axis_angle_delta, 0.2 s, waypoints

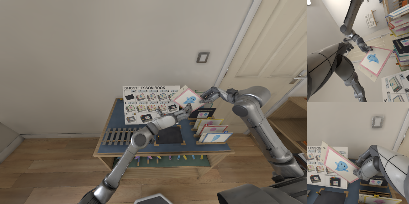R 530 -395 1078, 30 54 -79, 93 -35 11, 0, tips 17 41 133, 25 57 135, 6 56 135, -11 55 132. L 496 -202 1086, 86 -50 0, 45 78 -44, 104, tips 6 39 115, 25 -142 112, 7 -142 112, -12 -143 108. Base. Head -12 41. Camera 136 -20 1476, 73 -15 -66, -20 -98 0

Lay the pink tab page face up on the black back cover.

right position: 0.4 2.3 -0.6; rotation: 0.88 -0.43 -0.19 7.9; thumb: -0.6 2.0 -0.8; index: -0.2 -1.0 -0.4; middle: 0.0 -0.6 -0.3; ring: 0.0 -0.2 -0.1
left position: 0.0 0.0 0.0; thumb: 0.0 0.0 0.1; index: 0.0 0.0 0.0; middle: 0.0 0.0 0.1; ring: 0.0 0.0 0.0
base: 0.0 0.0 0.0
